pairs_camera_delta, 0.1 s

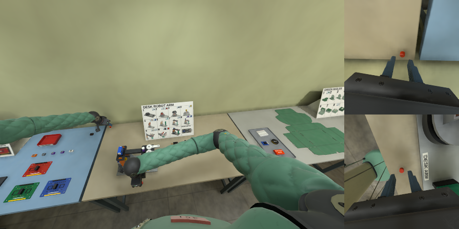R -196 409 715, 0 73 69, -10 -69 72, 33. L -581 95 1060, 6 37 93, -99 -11 11, 33. Base. Camera 844, 0 -72 -69

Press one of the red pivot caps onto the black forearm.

R: position x=+0 y=+8 z=+8 rotation rx=+0.0 ry=-0.1 rz=+0.1 | L: position x=+0 y=+0 z=+0
